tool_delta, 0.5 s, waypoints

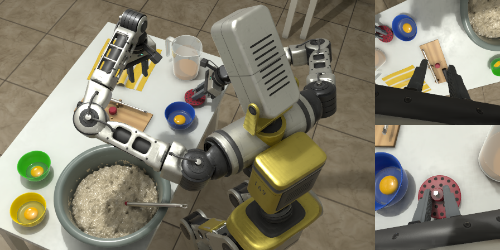R 71 1366 1167, -64 77 6, 9 0 100, 21. L -121 1066 982, 0 100 0, -83 0 -56, 36. Base. Camera 1403, 2 80 60, 100 -3 0

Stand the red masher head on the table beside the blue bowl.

R491500510500500501513 L445505578494489474500 B500500500
